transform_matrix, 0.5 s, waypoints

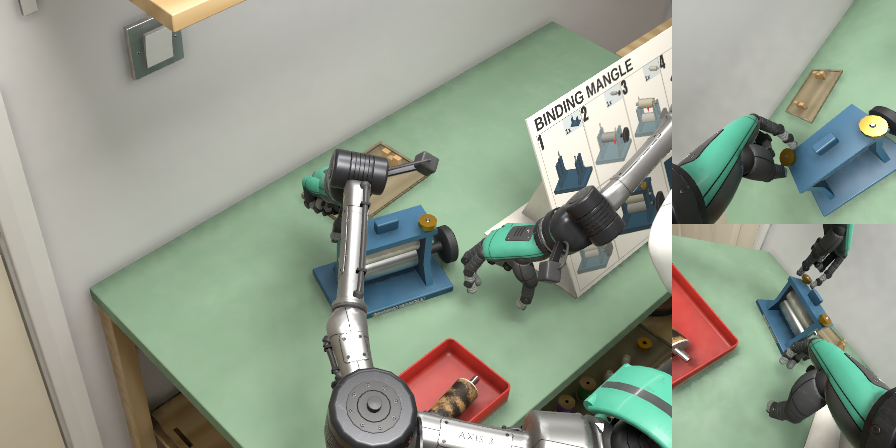R 434 18 883, 0 1 -100, 96 29 0, 59, tips 15 10 124, 24 84 126, 6 84 125, -10 40 66, -21 39 60. L 639 140 955, 0 0 -100, -90 43 0, 5, tips -2 -32 125, 32 -60 126, 7 -44 70, -10 -40 63, -22 -40 57. Base. Camera -108 850 1967, 52 -49 -70, -68 -74 1
right matrix: -0.294 0.956 0.001 0.434 0.956 0.294 0.005 0.018 0.005 0.002 -1.000 0.883; gripper: 0.059; thumb: 0.015 0.010 0.124; index: 0.024 0.084 0.126; middle: 0.006 0.084 0.125; ring: -0.010 0.040 0.066; little: -0.021 0.039 0.060
left matrix: -0.434 -0.901 0.001 0.639 -0.901 0.434 0.000 0.140 0.000 -0.001 -1.000 0.955; gripper: 0.005; thumb: -0.002 -0.032 0.125; index: 0.032 -0.060 0.126; middle: 0.007 -0.044 0.070; ring: -0.010 -0.040 0.063; little: -0.022 -0.040 0.057
base: 0.000 0.000 0.000

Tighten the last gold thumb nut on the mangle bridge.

right index: 0.024 0.083 0.126; middle: 0.006 0.083 0.125
left matrix: -0.435 -0.901 0.001 0.639 -0.901 0.435 0.000 0.139 0.000 -0.001 -1.000 0.955; gripper: 0.012; thumb: 0.016 -0.029 0.124; index: 0.015 -0.064 0.125; ring: -0.010 -0.040 0.062; little: -0.021 -0.040 0.057
